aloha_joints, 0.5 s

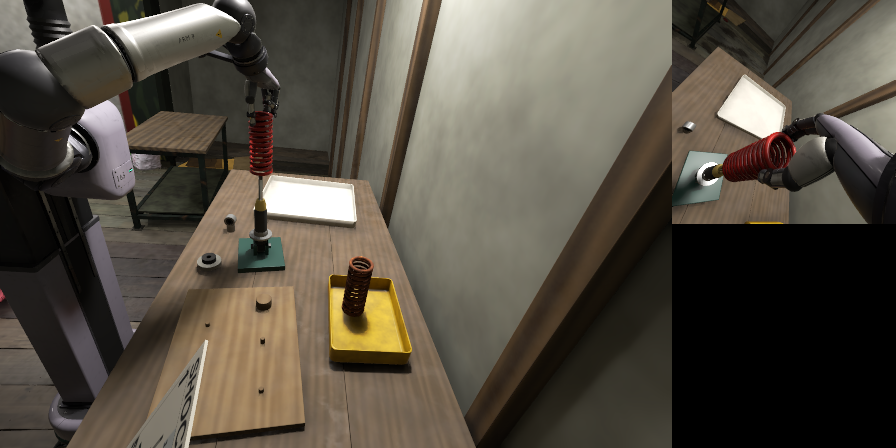R joints 135 41 78 88 -47 -73 -16, 463 -42 374, -1 0 -100, 42 91 -1, 45, tips 13 10 105, 20 68 105, 5 68 105, -9 36 47. Torso joints 754. Base. Camera 572 -757 539, 10 86 -50, 99 -5 12
[2.351, 0.721, 1.357, 1.540, -0.814, -1.281, -0.280, 0.56, 0.013, 0.010, 0.105, 0.020, 0.068, 0.105, 0.005, 0.068, 0.105, -0.009, 0.036, 0.047, 0.754, 0.000, 0.000, 0.000]

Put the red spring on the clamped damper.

[2.230, 0.847, 1.239, 1.833, -0.968, -1.012, -0.247, 0.38, 0.015, 0.045, 0.095, 0.018, 0.049, 0.102, 0.005, 0.050, 0.100, -0.009, 0.035, 0.048, 0.753, 0.000, 0.000, 0.000]
